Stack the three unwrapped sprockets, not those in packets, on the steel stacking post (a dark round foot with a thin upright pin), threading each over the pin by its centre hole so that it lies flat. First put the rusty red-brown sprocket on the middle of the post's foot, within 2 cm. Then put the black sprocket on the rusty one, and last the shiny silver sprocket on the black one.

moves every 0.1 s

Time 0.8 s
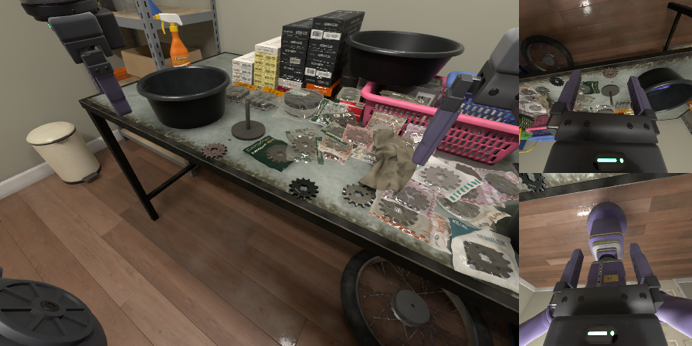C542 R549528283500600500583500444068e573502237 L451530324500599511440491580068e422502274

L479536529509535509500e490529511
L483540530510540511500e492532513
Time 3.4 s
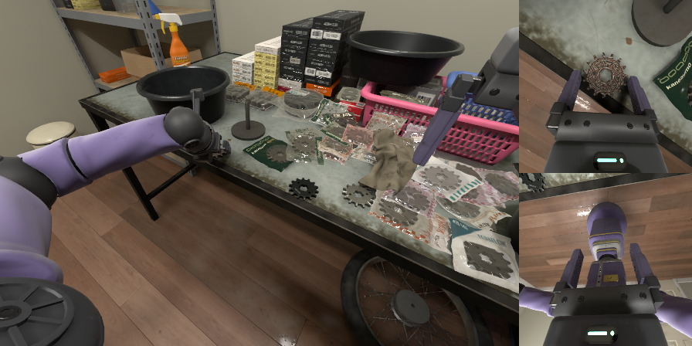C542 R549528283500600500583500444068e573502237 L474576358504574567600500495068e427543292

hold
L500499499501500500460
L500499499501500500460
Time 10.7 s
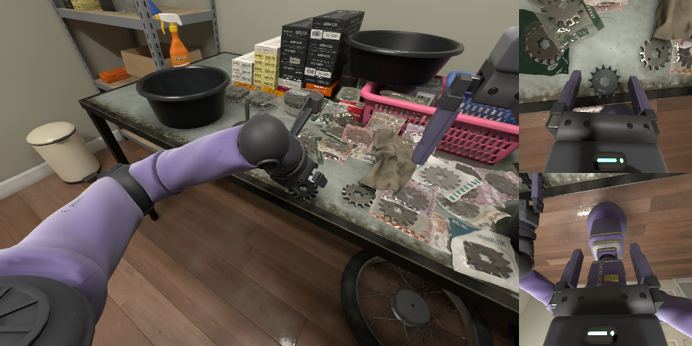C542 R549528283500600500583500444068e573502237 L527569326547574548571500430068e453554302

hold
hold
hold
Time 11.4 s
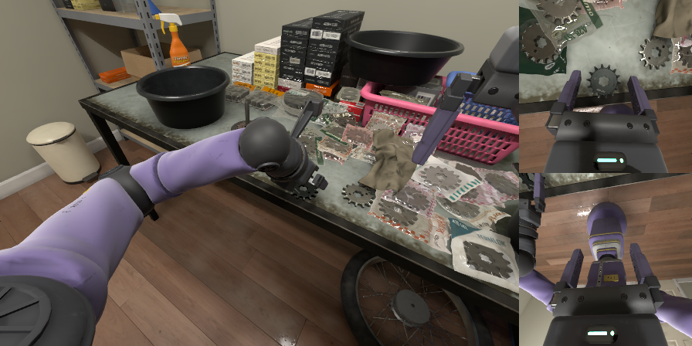C542 R549528283500600500583500444068e573502237 L527569327547574548571500430068e453555302

hold
hold
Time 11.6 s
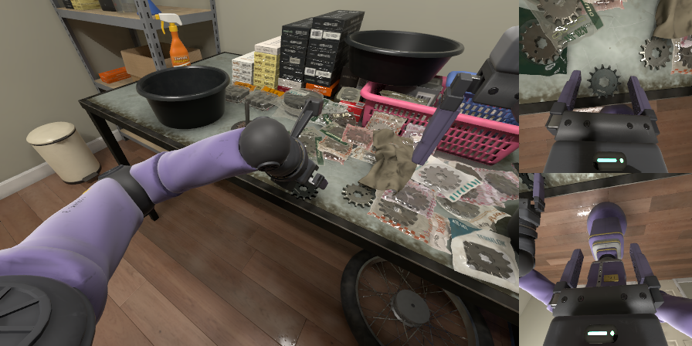C542 R549528283500600500583500444068e573502237 L527569327547574548571500430068e453555302

L500506498
L501513497
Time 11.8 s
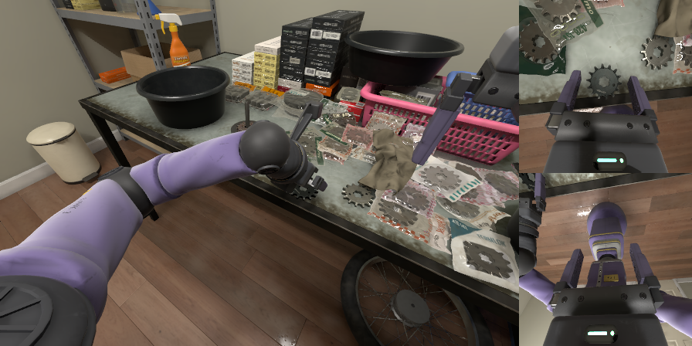C542 R549528283500600500583500444068e573502237 L527571327547574548571500430068e452555301

L500515497500501500500
L500513498
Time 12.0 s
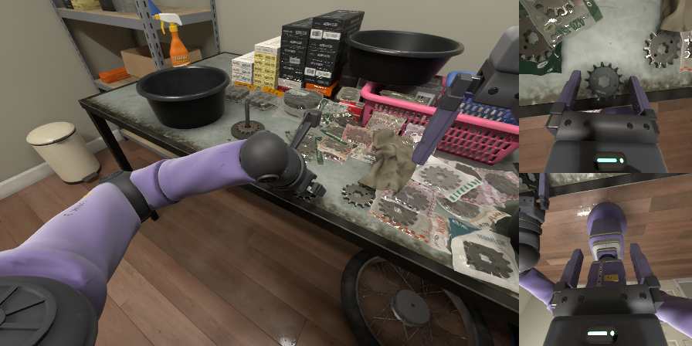C542 R549528283500600500583500444068e573502237 L527575326547574548571500429068e452557301

L500508498
L500504498
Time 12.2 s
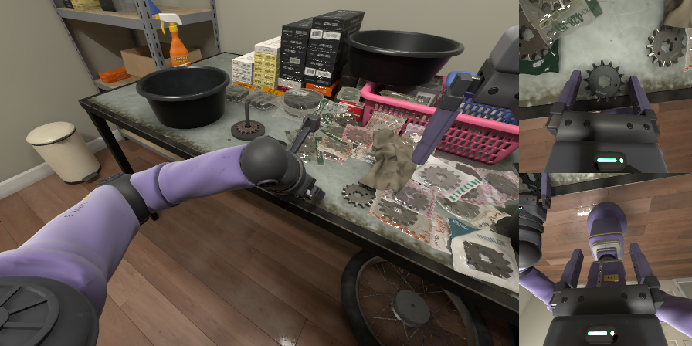C542 R549528283500600500583500444068e573502237 L527576326547574547571500429068e451557300

hold
hold
L500499499500500500460
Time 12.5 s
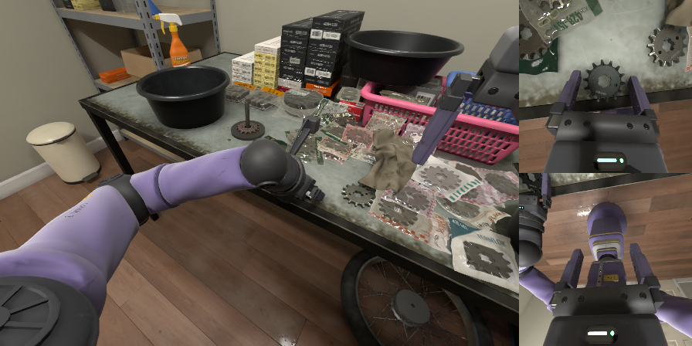C542 R549528283500600500583500444068e573502237 L527577326547574547571500429068e451558300

L500499499500500500460
L500499499500500500460
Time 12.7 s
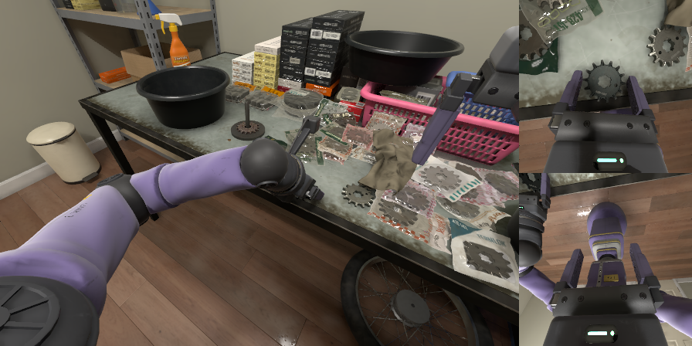C542 R549528283500600500583500444068e573502237 L527577326547574547571500429062e451558300

L500499499500500500460
L500499499500500500490
L500499499500500500490
L500499499500500500490
hold
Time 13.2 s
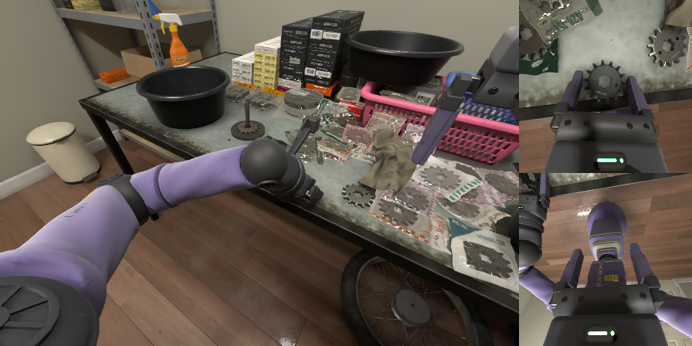C542 R549528283500600500583500444068e573502237 L527577326547574547571500429062e451558300

hold
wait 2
L500486499
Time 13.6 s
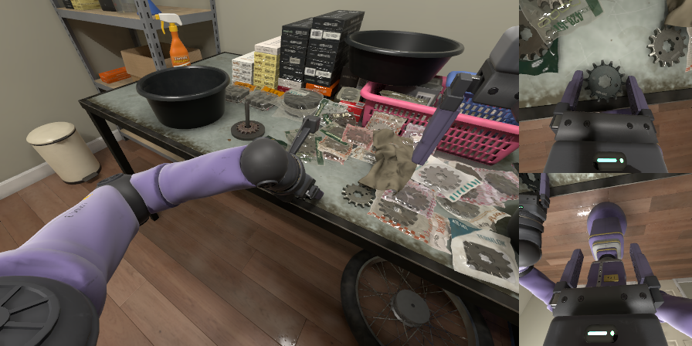C542 R549528283500600500583500444068e573502237 L527577326547574547571500429062e451558300

L499473500500499500500
L495467508500498500500
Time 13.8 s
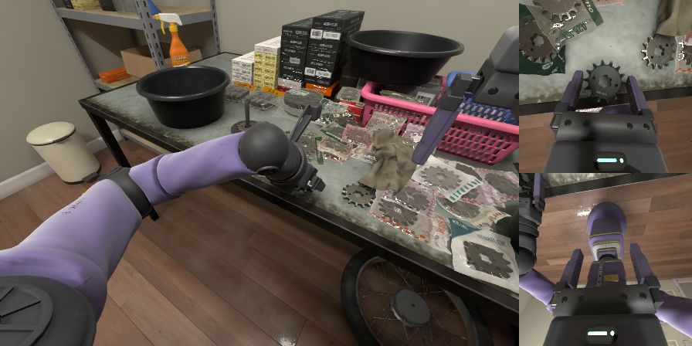C542 R549528283500600500583500444068e573502237 L526569327547574547571500430062e452555301

L490465518501496500500
L483472528501490500500
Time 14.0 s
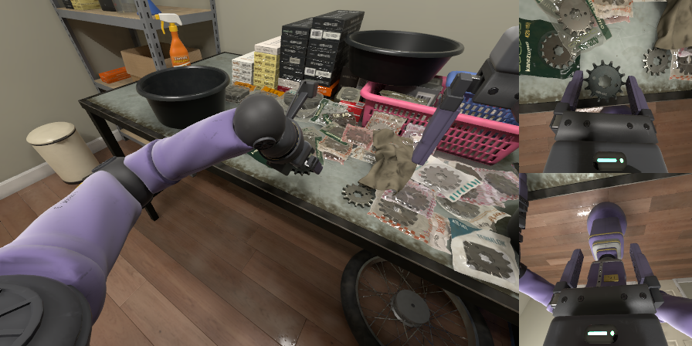C542 R549528283500600500583500444068e573502237 L524562332545574550574500433062e452551303

L479481536500486500500
L477486541500485500500
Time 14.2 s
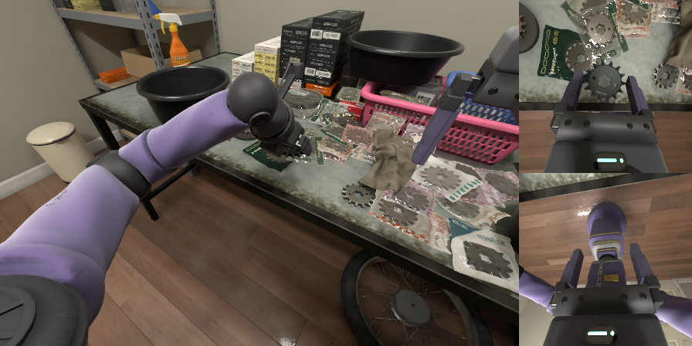C542 R549528283500600500583500444068e573502237 L519559341539575554581499442062e452549304

L475486543501485500500
L474486543501485500500
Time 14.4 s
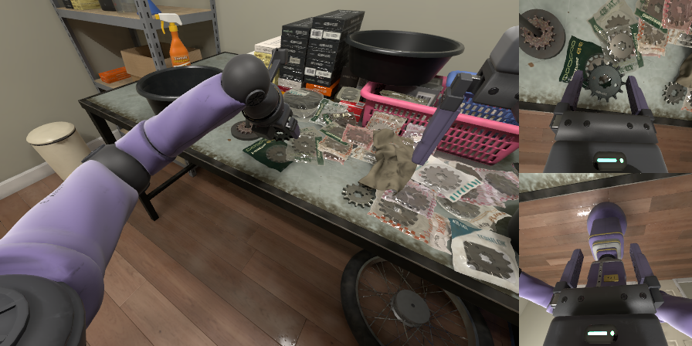C542 R549528283500600500583500444068e573502237 L513556351533575558587499451062e452547304

L475487543501485501500
L476488542502484501500
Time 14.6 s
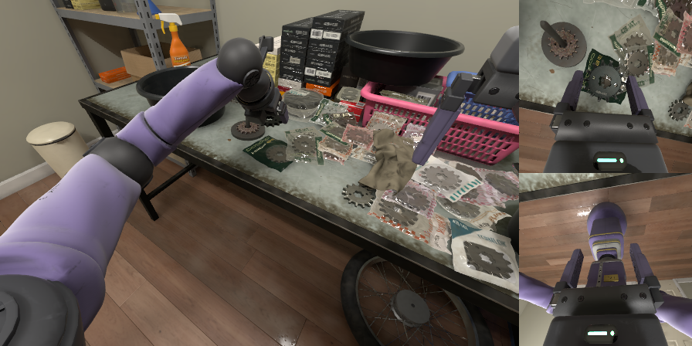C542 R549528283500600500583500444068e573502237 L508553361526575561592500462062e453544305

L476490540502483500500
L475492540501485500500
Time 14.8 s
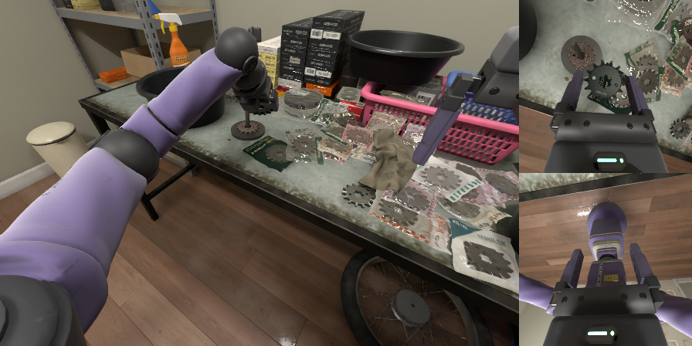C542 R549528283500600500583500444068e573502237 L504552368520575564596500471062e456542306

L476494541501488500500
L480496534502490500500
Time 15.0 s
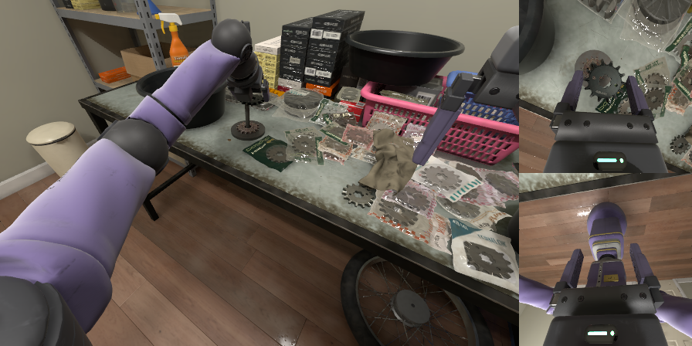C542 R549528283500600500583500444068e573502237 L498551380513575565598499481062e460539307

L485497523502491501500
L492498511
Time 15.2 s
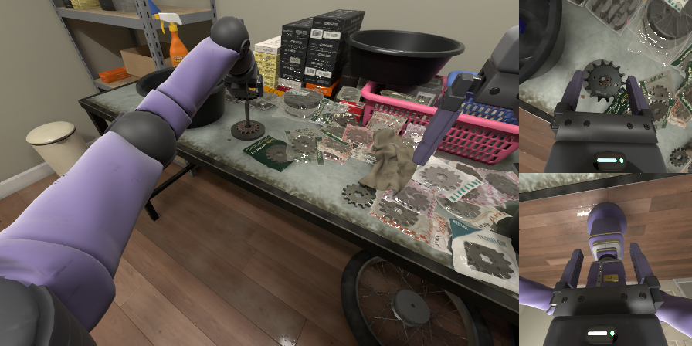C542 R549528283500600500583500444068e573502237 L495550384509574566599500487062e463536307

hold
L499499498
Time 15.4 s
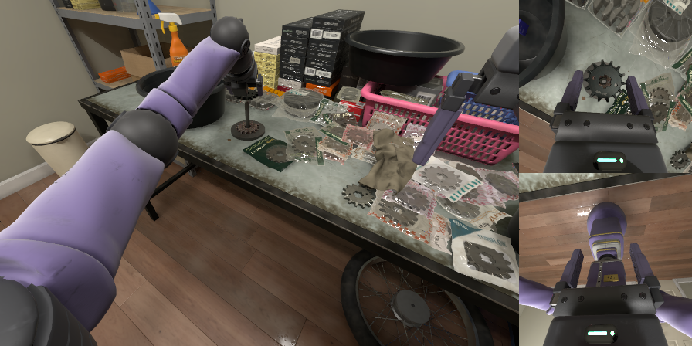C542 R549528283500600500583500444068e573502237 L495550385509574567599500487062e464536307

hold
L500500497
L500505497
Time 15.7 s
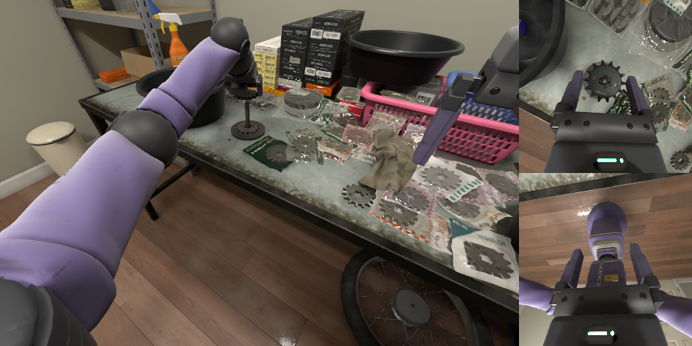C542 R549528283500600500583500444068e573502237 L495550385508574567599500487062e464536307

L500511497
L500515497
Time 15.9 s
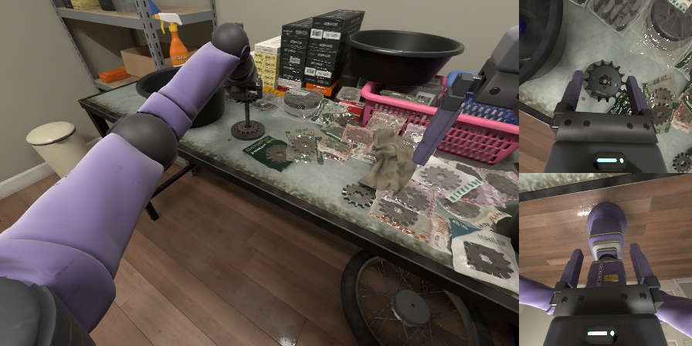C542 R549528283500600500583500444068e573502237 L495553385508574567599500487062e463537307

L500518497
L500523497
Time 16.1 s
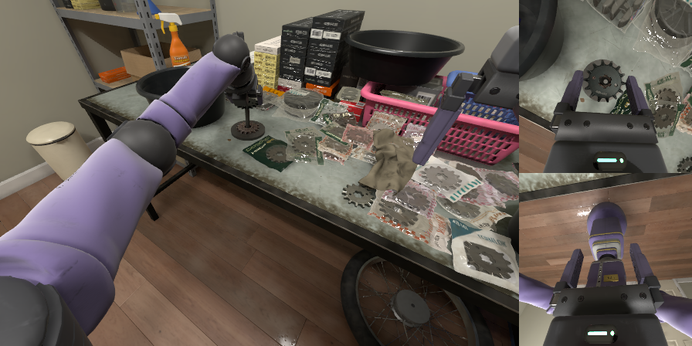C542 R549528283500600500583500444068e573502237 L495557385508574567599500487062e462540307

L500527498
L500526497
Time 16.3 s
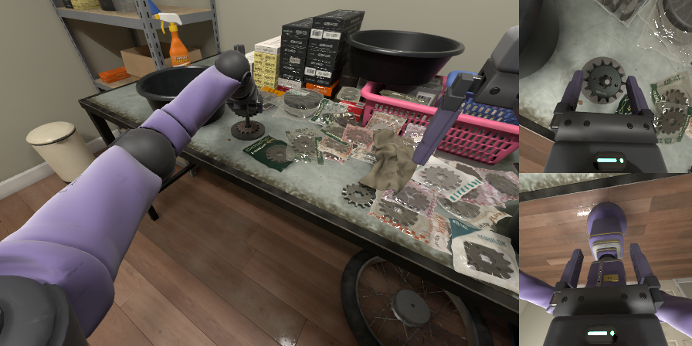C542 R549528283500600500583500444068e573502237 L495564385508574567599500487062e461543306

L500523497
L499517497
